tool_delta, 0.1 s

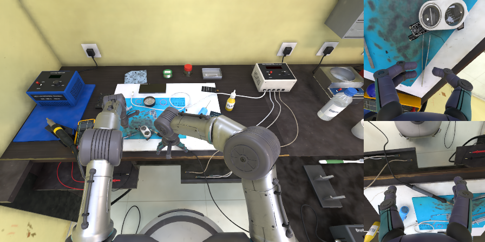R -35 539 270, 0 100 0, -100 0 -2, 83, tips 0 -50 96, 8 49 97, -8 49 97. L -226 596 389, 0 100 0, 47 0 -88, 20, tips 0 16 84, 8 -15 85, -8 -15 84. Camera 645, 0 80 60, 100 0 0

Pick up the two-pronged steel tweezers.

R500500500 L501499522500500501499t500500499i500500500m500500500
